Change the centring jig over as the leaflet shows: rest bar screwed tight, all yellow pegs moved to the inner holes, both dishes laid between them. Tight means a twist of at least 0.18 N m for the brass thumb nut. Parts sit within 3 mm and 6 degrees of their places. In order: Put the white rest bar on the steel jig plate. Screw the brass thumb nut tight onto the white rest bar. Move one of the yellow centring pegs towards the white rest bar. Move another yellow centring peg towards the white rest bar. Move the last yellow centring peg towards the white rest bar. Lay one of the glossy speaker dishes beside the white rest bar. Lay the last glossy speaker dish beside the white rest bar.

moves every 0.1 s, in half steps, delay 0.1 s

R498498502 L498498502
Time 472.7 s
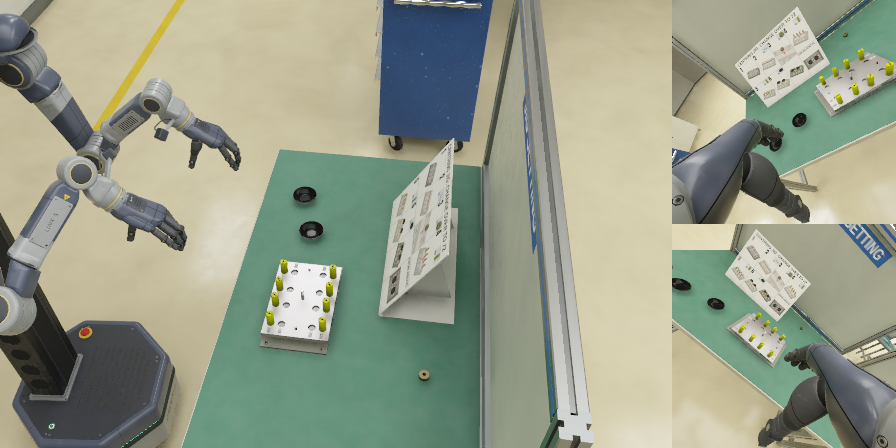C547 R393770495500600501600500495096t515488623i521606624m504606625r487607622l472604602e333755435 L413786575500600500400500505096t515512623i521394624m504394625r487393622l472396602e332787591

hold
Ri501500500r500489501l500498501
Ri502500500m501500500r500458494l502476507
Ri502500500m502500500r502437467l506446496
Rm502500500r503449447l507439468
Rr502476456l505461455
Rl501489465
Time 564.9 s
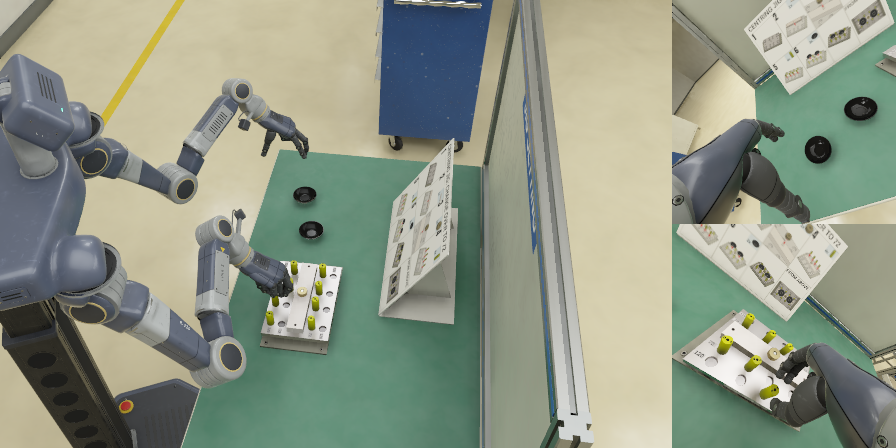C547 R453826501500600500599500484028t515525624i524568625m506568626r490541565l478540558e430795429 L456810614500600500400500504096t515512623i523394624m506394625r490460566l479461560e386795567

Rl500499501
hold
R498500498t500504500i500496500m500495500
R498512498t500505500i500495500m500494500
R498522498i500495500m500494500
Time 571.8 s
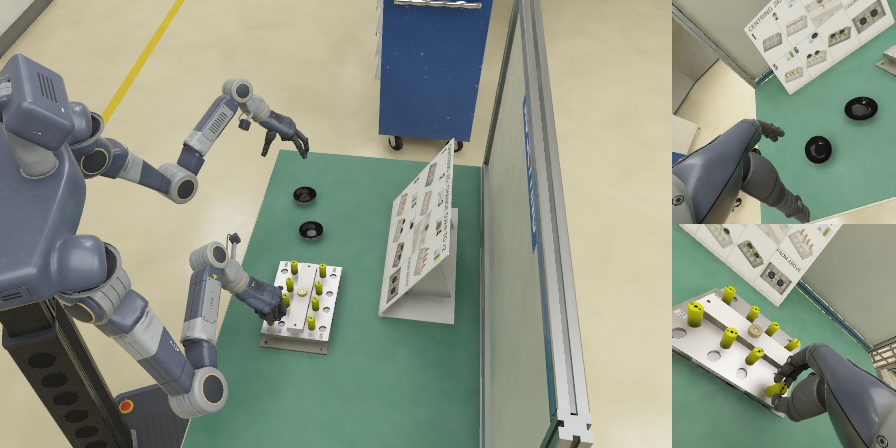C547 R451831486500600500599500484013t515531625i524559626m506559626r490540566l478539559e422799414 L456810614500600500400500504096t515512623i523394624m506394625r490460566l479461560e386795567

R498498500t501508498l501500497
R498496498r500500497
R498488498i499496499r500500497l501501498
R498482498l500500498
R502482498r500500497l500500498
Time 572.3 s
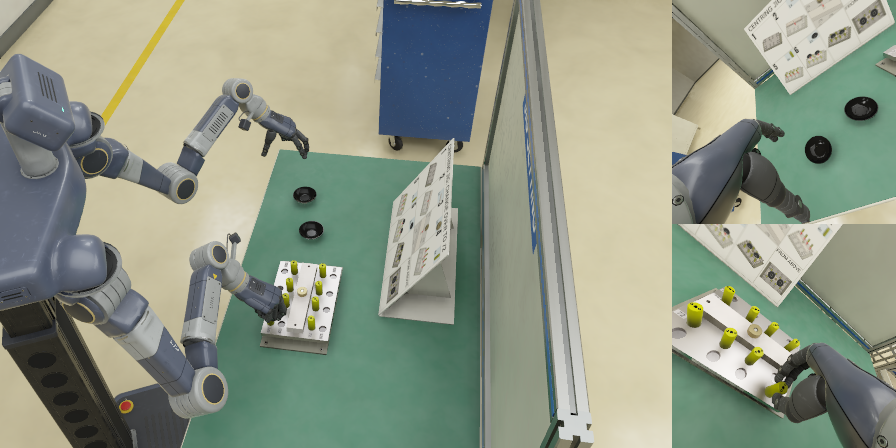C547 R451830486500600500599500485012t515533624i524560625m506560625r491540562l479540556e423799414 L456810614500600500400500504096t515512623i523394624m506394625r490460566l479461560e386795567

R509486498r500500497l500500498
R519492495
R528498493
R526500493r499501499l500501498e511490494
R517502495
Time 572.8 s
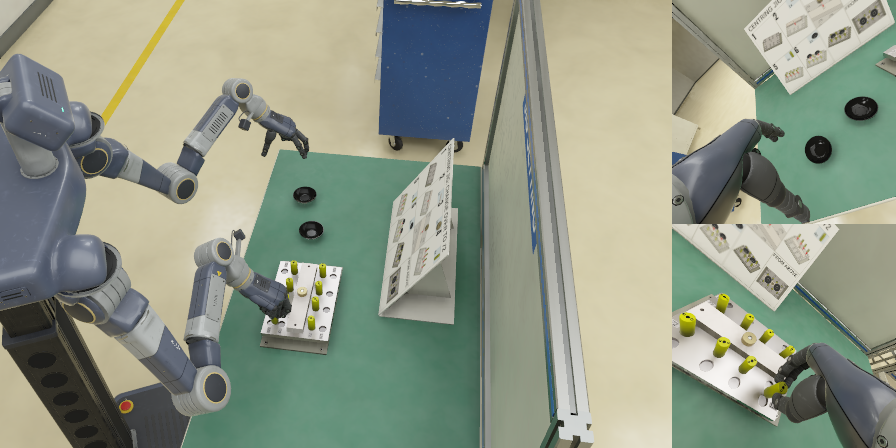C547 R456827486500600500599500485012t515533624i524560625m506560625r491540558l479540553e425797414 L456810614500600500400500504096t515512623i523394624m506394625r490460566l479461560e386795567

R509502498
Rt500507499r500501499
hold
hold
Rr500502499
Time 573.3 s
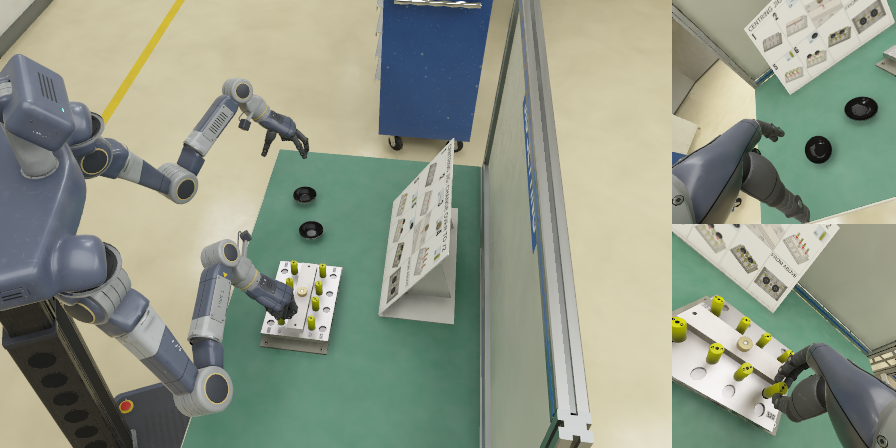C547 R458828485500600500599500485012t515533624i524560625m506560625r490541557l478541551e425796413 L456810614500600500400500504096t515512623i523394624m506394625r490460566l479461560e386795567

hold
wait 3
R496502497
R496506497
hold
R498502498
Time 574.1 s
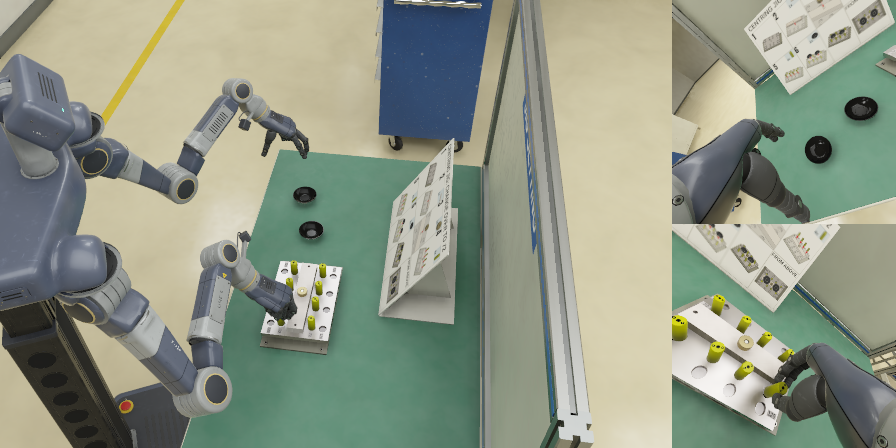C547 R457829485500600500599500485012t515533624i524560625m506560625r490543556l478541551e425797413 L456810614500600500400500504096t515512623i523394624m506394625r490460566l479461560e386795567

hold
hold
hold
R498500500
R500502500
R500504500
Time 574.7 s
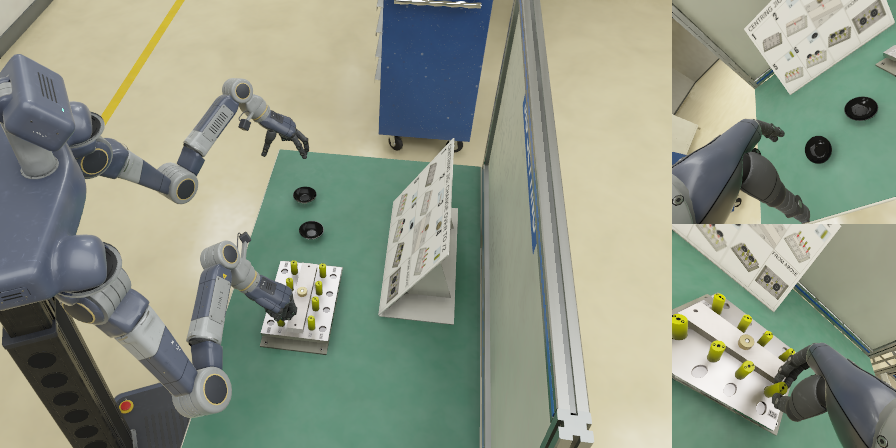C547 R457829485500600500599500485012t515533624i524560625m506560625r490543556l478541551e425797413 L456810614500600500400500504096t515512623i523394624m506394625r490460566l479461560e386795567

R498508498
R498510498
R498508498
R498506498
hold
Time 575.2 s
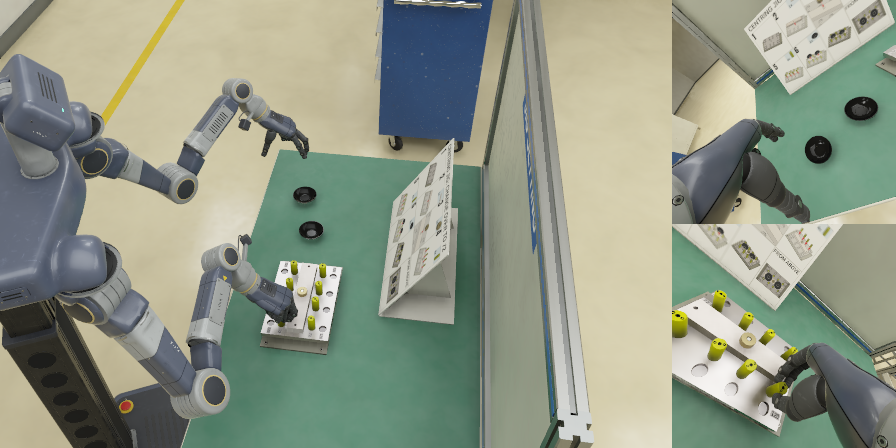C547 R458831485500600500599500485012t515533624i524560625m506560625r490543556l478541551e424797413 L456810614500600500400500504096t515512623i523394624m506394625r490460566l479461560e386795567

hold
Rt500505498i500497499m500498499
R498500500t500502500i500499500m500499500
R498498500t500499500i500501500m500501500
R496494497t500498500i500502500m500502500
R496484497t500497500i500504500m500503500
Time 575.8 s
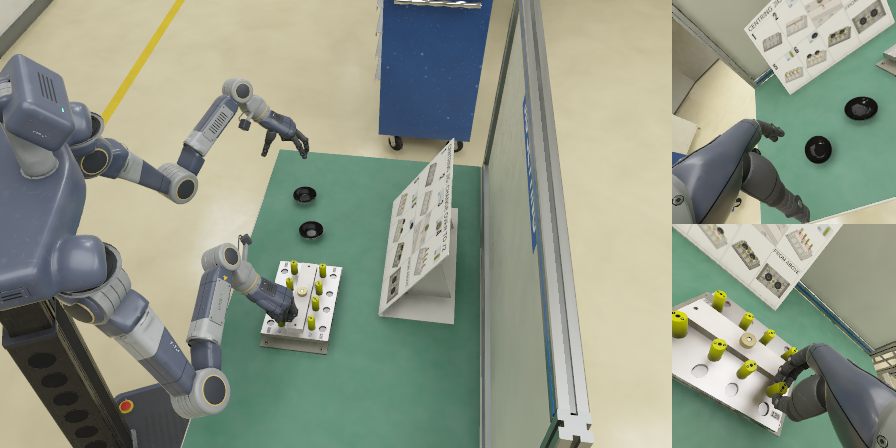C547 R458831485500600500599500485013t515532625i524560625m507560625r490543556l478541551e424797413 L456810614500600500400500504096t515512623i523394624m506394625r490460566l479461560e386795567

R498476498t500496500i500505500m500504500
R498472500t500494500i500506500m500506500r500498503l500499502
R498472498t500496500m500505500r500499503l500498505
R501470486r500498506l500499504e513488496
R503470472r500499505e506486479
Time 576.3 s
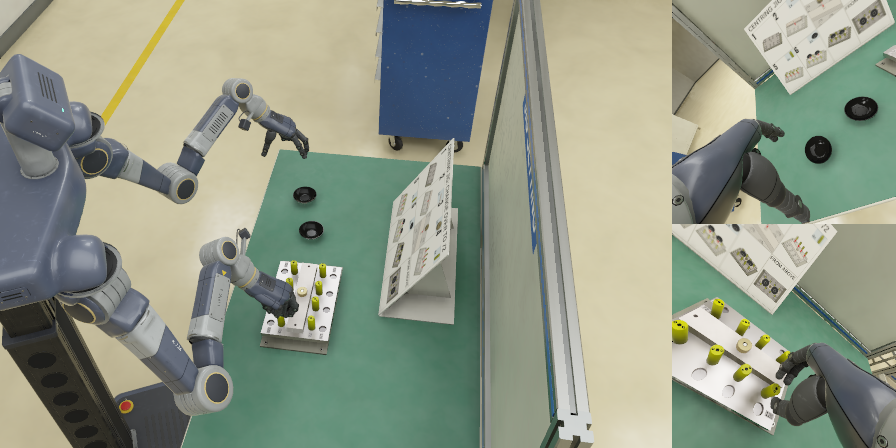C547 R457824485500600500599500485027t514526625i524568625m507567625r490542559l478539555e426796413 L456810614500600500400500504096t515512623i523394624m506394625r490460566l479461560e386795567

R507478452500490500500r500500504l501500502e489488451
R508488436500480500500r500500502e472486422
R509492428500472500500r500500502l500500502e458478405
R509494428500466500500l500500502e451466400
R509494430500464500500r500500502e447456401
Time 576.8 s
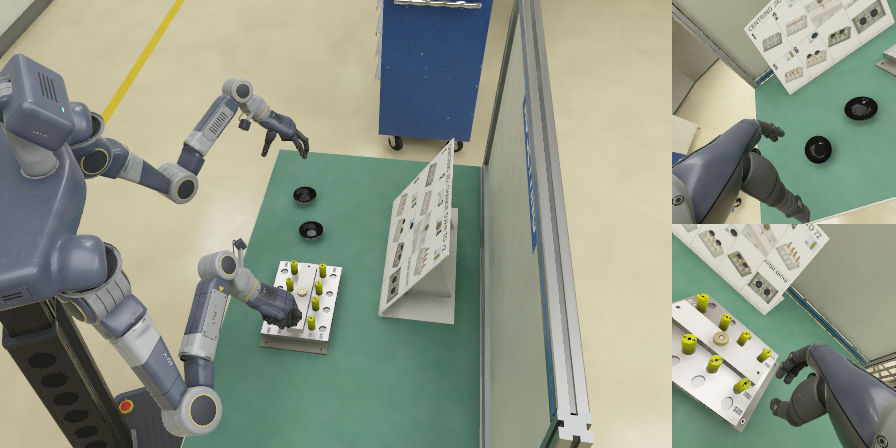C547 R460820470500600500600500502028t514525625i524568625m507568625r490541565l479539558e418790392 L456810614500600500400500504096t515512623i523394624m506394625r490460566l479461560e386795567

R509488430500464500500
R508482432500466500500l500500501
R508476432500466502500
R508472434500464502500
R507468438500464500500r500499500
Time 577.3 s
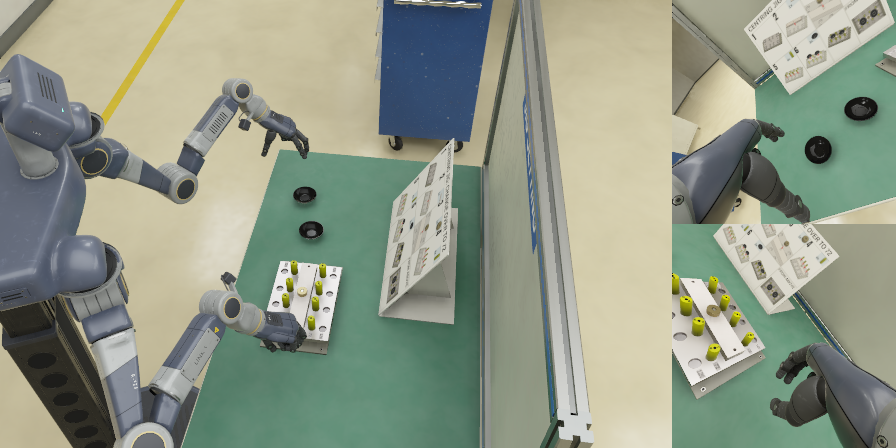C547 R462816453500600500595500532028t514525625i524568625m507568625r490541566l478539559e405777373 L456810614500600500400500504096t515512623i523394624m506394625r490460566l479461560e386795567

R507468440502466500500e456420453
R506472442502468500500
R504484454500476500500
R503498470500486500500
R501502484
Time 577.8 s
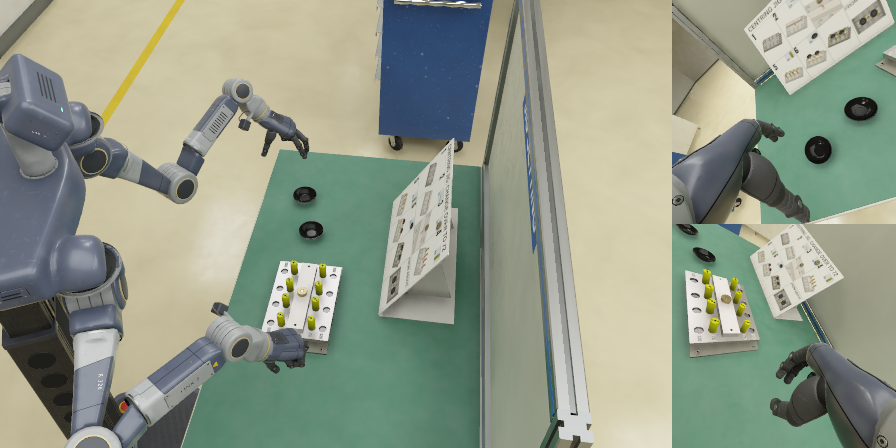C547 R465809437500600500580500560028t514525625i524568625m507568625r490540566l478539559e392758361 L456810614500600500400500504096t515512623i523394624m506394625r490460566l479461560e386795567

R499502496500498500500
hold
hold
hold
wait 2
L502496500500498498500
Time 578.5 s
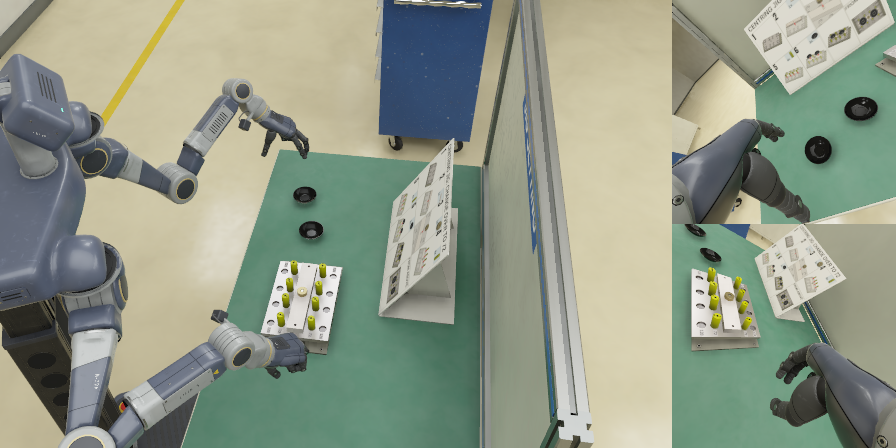C547 R465810436500600500579500561028t514525625i524568625m507568625r490540566l478539559e392758361 L456810614500600500400500504096t515512623i523394624m506394625r490460566l479461560e386795567

L508490501503498496500e497498508
L514484503505500497500e493496515
L520480504505498495500e492494519
L524478500505498493500e490492521
L527476499507498493500e487490524
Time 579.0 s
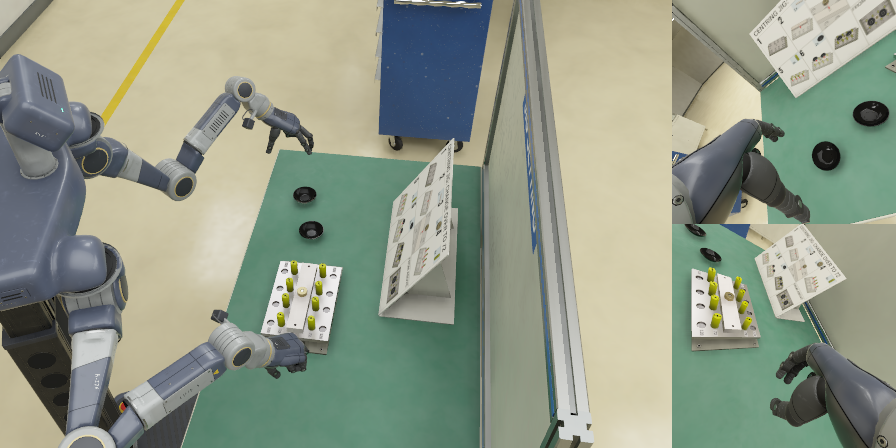C547 R465810436500600500579500561028t514525625i524568625m507568625r490540566l478539559e392758361 L461806614504600504400504502096t515512623i523394624m506394625r490460566l479461560e385794571

L529476497507498493500e487490528
L532480494505498493500e482488531
L530484491505498493500e480486533
L528490489503496492500e475484534
L525500486501496494500e473484534
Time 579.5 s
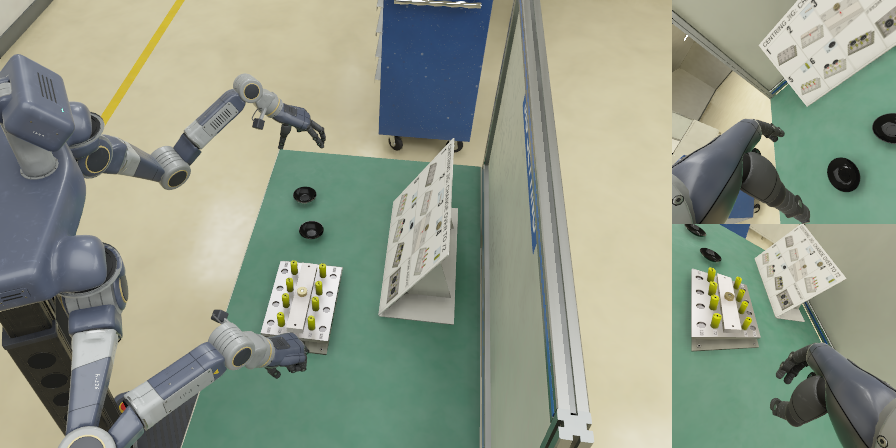C547 R465810436500600500579500561028t514525625i524568625m507568625r490540566l478539559e392758361 L469802613509599510400509501096t515512623i523394624m506394625r490460566l479461560e381791578

L517508485499498496500e473482534
L511518484498498498500e472482533
L507526485496496497500e470482531
L501532486494496499500e471482527
L494536487494496501500e473482526
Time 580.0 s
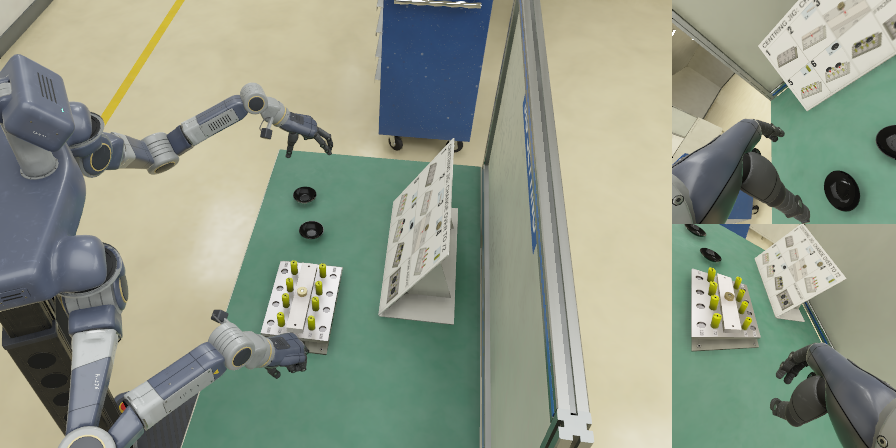C547 R465810436500600500579500561028t514525625i524568625m507568625r490540566l478539559e392758361 L474808608511599508401511497096t515512623i523394624m506394625r490460566l479461560e371785588

L490540488493494503500e475482524
L487538492493494503500e478484520
L485534495493494503500e481486517
L484532497493496503500e483488513
L486524497495496503500e488490510
